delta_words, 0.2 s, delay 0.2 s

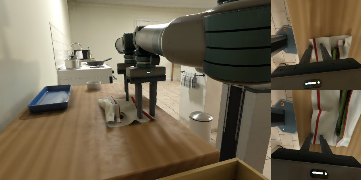R -19 222 731, 0 100 0, -99 0 -15, 36. L 34 222 536, 0 100 0, -92 0 -38, 38. Base. Camera 235, 0 24 97, 100 2 0

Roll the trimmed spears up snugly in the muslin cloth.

R left 5 down 3 near 1 tipaway 0 close 8 L left 5 down 2 near 2 tipaway 0 close 9
